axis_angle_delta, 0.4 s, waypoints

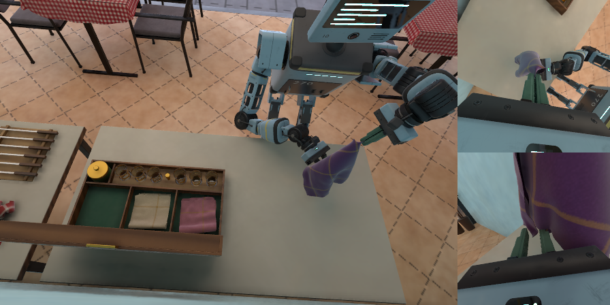R 577 29 153, 77 63 -12, 63 -78 0, 22. L 598 22 415, 1 -33 -95, -93 -35 11, 2. Base. Camera 1032 -425 1022, -50 3 -86, -5 100 6

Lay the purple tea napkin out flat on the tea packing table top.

right position: 0.0 0.0 0.0; gripper: 1.0
left position: 0.0 0.0 0.0; gripper: 0.0
base: 0.0 0.0 0.0
